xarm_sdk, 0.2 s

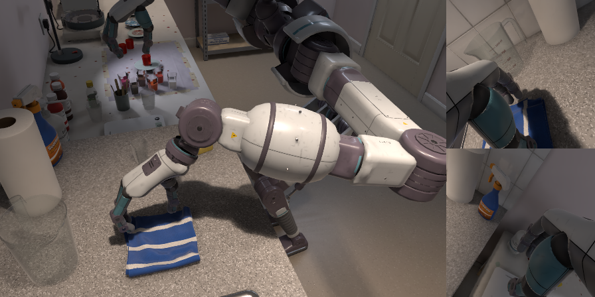R 612 88 376, 0 0 -100, 100 0 0, 52, tips 21 22 153, 29 94 155, 6 94 154. L 644 554 202, 2 0 -100, -98 -18 -2, 78, tips 21 -9 154, 30 -108 155, 6 -108 154. Camera 650 1127 832, -22 -75 -63, -96 28 1
right.set_servo_cartesian([612.4, 87.6, 375.9, -179.9, 0.0, 89.8])
right.set_gripper_position(371)
right.move_thumb(21.2, 21.9, 153.2)
right.move_index(29.5, 94.3, 155.0)
right.move_middle(5.8, 94.2, 154.3)
left.set_servo_cartesian([644.2, 553.5, 202.2, -178.9, -0.4, -79.7])
left.set_gripper_position(558)
left.move_thumb(21.0, -9.0, 153.6)
left.move_index(30.0, -107.5, 154.6)
left.move_middle(5.8, -107.7, 154.4)

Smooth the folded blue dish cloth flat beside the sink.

right.set_servo_cartesian([612.6, 87.9, 375.7, -179.9, 0.0, 89.8])
right.set_gripper_position(374)
right.move_thumb(20.9, 21.5, 153.5)
right.move_index(29.5, 93.5, 154.5)
right.move_middle(5.5, 93.8, 154.5)
left.set_servo_cartesian([646.3, 554.2, 206.3, -179.0, 0.3, -70.7])
left.set_gripper_position(678)
left.move_thumb(21.0, 0.0, 153.6)
left.move_index(30.0, -116.5, 154.6)
left.move_middle(5.8, -116.7, 154.4)
